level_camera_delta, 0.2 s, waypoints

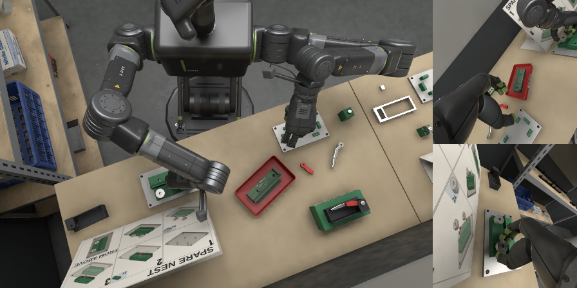R -110 955 93, 0 100 0, -99 0 15, 25, tips 15 25 124, 25 66 125, 6 65 125, -10 42 56, -22 42 51. L 205 817 241, 0 100 0, 9 0 100, 52, tips 15 -13 124, 23 -80 125, 6 -81 125, -10 -41 66, -21 -39 59. Base. Camera 1009, 0 97 23, 100 0 0

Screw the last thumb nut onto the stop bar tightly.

R500500500500500500509t500495500i500506500m500507500r500499502l501499500 L500500500500500500499t500501500i500500500m500500500r500500500l500500500 B500500500
